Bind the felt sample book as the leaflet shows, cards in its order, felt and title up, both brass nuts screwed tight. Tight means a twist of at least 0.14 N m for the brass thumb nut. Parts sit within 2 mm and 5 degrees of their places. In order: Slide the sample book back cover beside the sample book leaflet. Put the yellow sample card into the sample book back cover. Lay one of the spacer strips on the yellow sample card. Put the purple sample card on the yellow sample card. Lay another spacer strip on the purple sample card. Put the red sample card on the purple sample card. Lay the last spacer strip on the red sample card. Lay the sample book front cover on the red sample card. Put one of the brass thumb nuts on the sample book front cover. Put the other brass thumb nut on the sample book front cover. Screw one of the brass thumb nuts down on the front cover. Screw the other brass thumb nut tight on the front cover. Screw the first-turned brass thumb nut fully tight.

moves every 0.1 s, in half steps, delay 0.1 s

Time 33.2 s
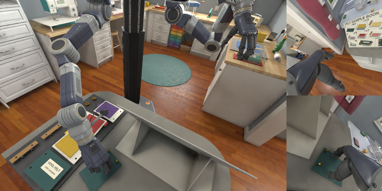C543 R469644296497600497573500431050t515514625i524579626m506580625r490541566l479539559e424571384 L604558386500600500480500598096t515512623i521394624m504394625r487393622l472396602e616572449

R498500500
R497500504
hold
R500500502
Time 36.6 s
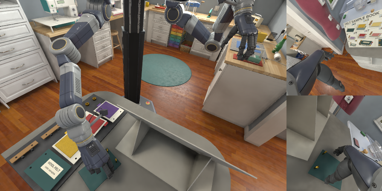C543 R472641299498600497572500431090t515494625i524599626m506599625r490541566l479539559e419568385 L603558386500600500480500598096t515512623i521394624m504394625r487393622l472396602e616572449

R530486544505500495500
R518498526
R504504509
R500504502
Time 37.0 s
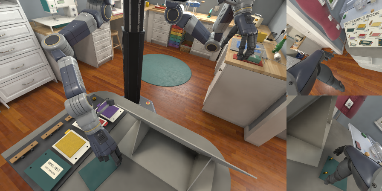C543 R477638306500600500572500431090t515494625i524599626m506599625r490541566l479539559e416567386 L604558386500600500480500598096t515512623i521394624m504394625r487393622l472396602e616571449

R500502502
hold
hold
hold
Rm500499500
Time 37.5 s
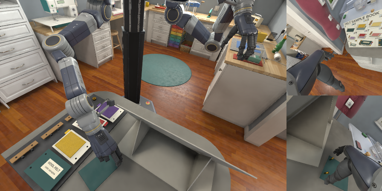C543 R477639306500600500572500431090t515494625i524599626m506599625r490541566l479539559e416568386 L604558386500600500480500598096t515512623i521394624m504394625r487393622l472396602e616572449

Rt500499500i497502500m499486498
Rt500497499i494505499m498459483
Rt500495499i493505499m499449461
Rt500495499i494504499m501464455
Rm501485468
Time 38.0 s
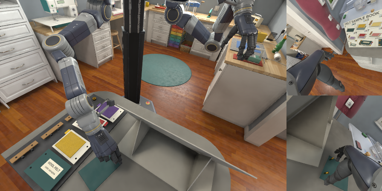C543 R477639306500600500572500431072t515490624i517604624m505550597r490541566l479539559e416568386 L604558386500600500480500598096t515512623i521394624m504394625r487393622l472396602e616572449

Rm501497487
Ri500501500m500499495
hold
Rm500500499
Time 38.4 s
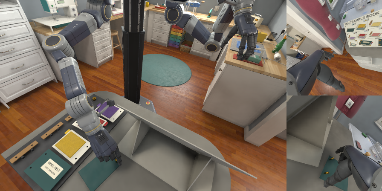C543 R477639306500600500572500431072t515488623i515606623m506543575r490541566l479539559e416568386 L604558386500600500480500598096t515512623i521394624m504394625r487393622l472396602e616572449

Rt500504501i500498501
R500504502500498500500t500509502i500495502
R502512502t500509501
R502520502i500495501
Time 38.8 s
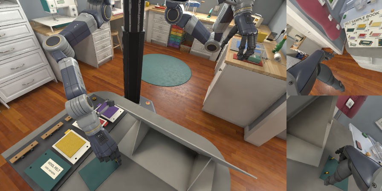C543 R477640306500600500573500431062t515495625i515601625m506543574r490541566l479539559e417569386 L604558386500600500480500598096t515512623i521394624m504394625r487393622l472396602e616572449

R502526502i500496500
R500528502
R500522502
R497512504
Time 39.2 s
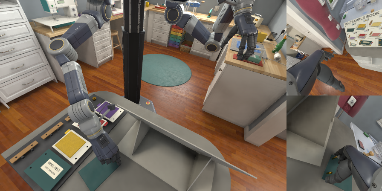C543 R477646306500600500573500431056t515497624i516593627m506543574r490541566l479539559e419572386 L604558386500600500480500598096t515512623i521394624m504394625r487393622l472396602e616572449

hold
R498498502
Rt500504501i500505499
Rt500503500i500507498
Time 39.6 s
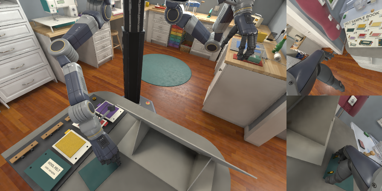C543 R477647306500600500573500431055t515498624i516594627m506543574r490541566l479539559e419572387 L604558386500600500480500598096t515512623i521394624m504394625r487393622l472396602e616572449

Rt500511500i500498498
Rt500511500i500494499
Rt500505500
Rt500504500i500491499
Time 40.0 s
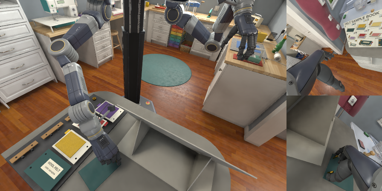C543 R477647306500600500573500431043t515509625i516590626m506543574r490541566l479539559e419572386 L604558386500600500480500598096t515512623i521394624m504394625r487393622l472396602e616572449

Ri500499500
Rt500510499i500493500m500500498r500500498l500500499
Rt500516499i500488500m500500497r500500497l501500497
Rt501517499i501483500m500500497
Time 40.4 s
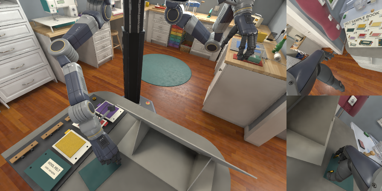C543 R477647306500600500573500431039t515511624i515588626m506543573r490541564l479539558e419572386 L604558386500600500480500598096t515512623i521394624m504394625r487393622l472396602e616572449

Rt501518498i501481499m500500497r500500497l501501497
Rt501517498m500500497r500500497l501500497
Rm500500497l500500498
Rm500500497r500500497l500500498
